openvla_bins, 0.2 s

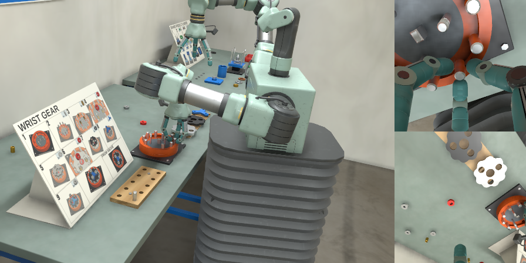R -16 -306 1685, -10 92 39, -4 39 -92, 142, tips 0 -82 147, 71 41 147, -71 41 147. L -83 26 1498, -11 91 39, 25 -36 90, 18, tips 0 17 146, 15 -8 146, -14 -8 146. Base. Camera 676, 11 -91 -39

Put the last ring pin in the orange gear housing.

128 128 128 128 128 128 255 128 128 128 128 128 128 128 128 128 129 119 122 128 128 128 36 128 129 128 128 128 128 128 128 128 128 128 128
